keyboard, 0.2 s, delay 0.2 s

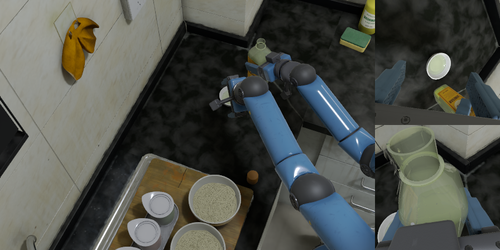R 154 1229 1001, -51 50 70, 81 -1 59, 66. L 52 1193 828, -25 84 48, -16 -52 84, 92. Camera 1358, -6 85 52, 100 7 0

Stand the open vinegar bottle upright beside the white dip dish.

R> x10
